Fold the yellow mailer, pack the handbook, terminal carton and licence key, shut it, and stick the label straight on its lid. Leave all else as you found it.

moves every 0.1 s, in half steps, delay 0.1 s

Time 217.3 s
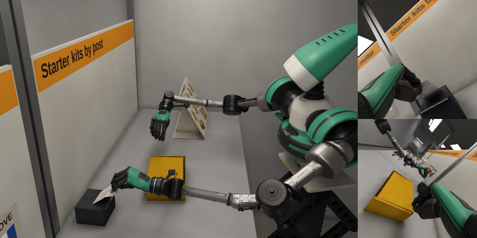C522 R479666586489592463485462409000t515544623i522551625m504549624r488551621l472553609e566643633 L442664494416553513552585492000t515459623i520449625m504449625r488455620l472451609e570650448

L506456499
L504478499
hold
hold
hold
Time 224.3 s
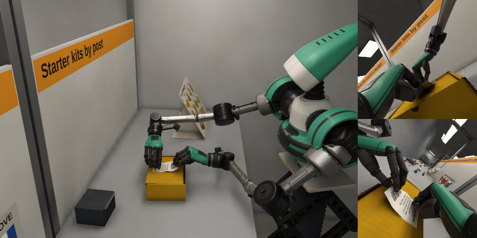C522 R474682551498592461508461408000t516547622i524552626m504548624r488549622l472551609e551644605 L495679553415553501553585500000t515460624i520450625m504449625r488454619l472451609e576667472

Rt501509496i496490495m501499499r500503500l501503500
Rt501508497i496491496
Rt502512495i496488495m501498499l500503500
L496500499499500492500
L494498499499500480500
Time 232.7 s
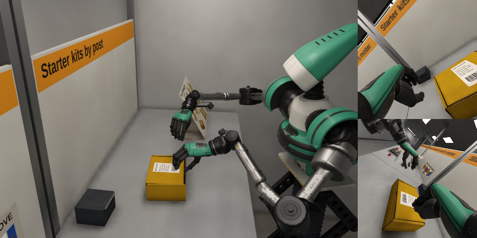C522 R504660582481592467465462414000t513546622i521550625m504549624r488551622l472552609e594632655 L501660513450587500587550500026t515474624i521433625m504433625r488432622l472430609e582659440

R511484535500514500500
hold
hold
hold
hold
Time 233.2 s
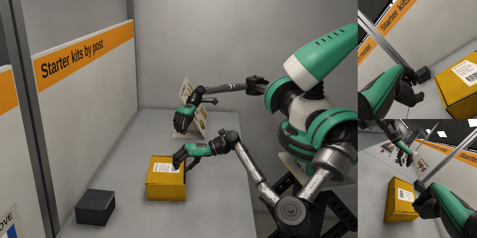C522 R505658586479592468460462417000t513546622i521550625m504549624r488551622l472552609e598624658 L501660513450587500587550500026t515474624i521433625m504433625r488432622l472430609e582659440

R510486499t504513495i499492497m500497499r500501500l500501500 L511490492t500504500i500496500m500496500r500496500l500496500
R520472499t502497501i500507501m500511503r499513503l497511502 L520480485t500509500i500490500m500490500r500490500l500490500
R526464498t501466505i501528504m498538505r499533505l496533501 L526474482t500514500i500486500m500485500r500488500l501488500
R526464500t499447503i502550500m498549503r499546502l499544495 L526474482t500517500i500483500m500483500r500486500l500483500
R526466500t502451500i500544499m501543498r501541497 L524474482t500518500i500483500m500483500r500483500l500485498
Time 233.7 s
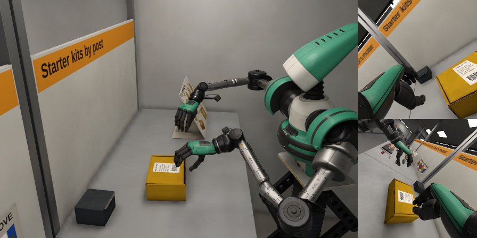C522 R509652586479592468460462417045t514519627i522576630m502581630r486582627l468583611e602613659 L505656510450586500586550500054t515487624i521418625m504418625r488420622l473416610e583657437

R522470501t501469496i499526496r501525495 L522478485t500518500i500483500m500483500r500481500l500486496
R514480500i499512497m502511497l502508496 L515486490t501517499i500486500m500483500r500482500l501491496
L506494497t501514499i500490500m500487500r500490500l499487494
Rl501504498 Lt500508499i500495500m500492500r500492500l499492496
Li500496499l499495497
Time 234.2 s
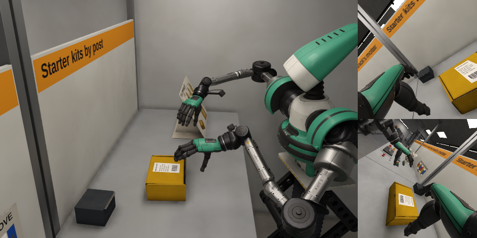C522 R512648586479592468460462417096t515488623i521603625m504606625r487606622l472603603e605605659 L508653508450586500586550500096t515512623i521397625m504395625r488396622l472397603e584657435

Rl500502499 Ll500498499
hold
hold
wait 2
L502500500
hold
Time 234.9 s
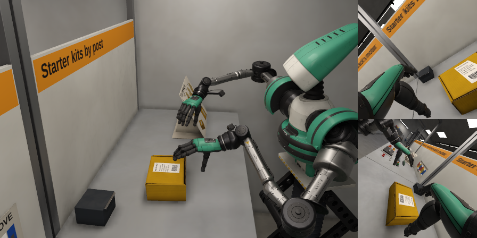C522 R512648586479592468460462417096t515488623i521604625m504606625r487606622l472605602e604605659 L508653508450587500587550500096t515512623i521394624m504394625r488393622l472396602e584657435

hold
hold
hold
hold
hold
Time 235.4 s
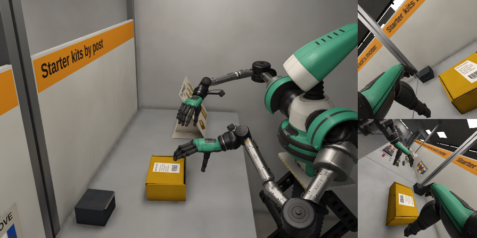C522 R512648586479592468460462417096t515488623i521604625m504606625r487606622l472605602e604605659 L508653508450587500587550500096t515512623i521394624m504394625r488393622l472396602e584657435

hold
hold
hold
hold
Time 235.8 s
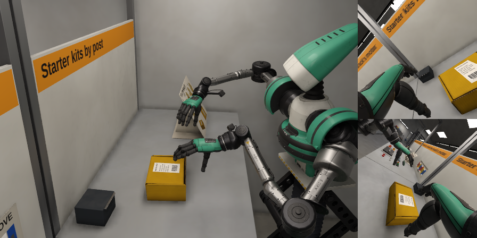C522 R512648586479592468460462417096t515488623i521604625m504606625r487606622l472605602e604605659 L508653508450587500587550500096t515512623i521394624m504394625r488393622l472396602e584657435

hold
hold
hold
hold
hold
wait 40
done
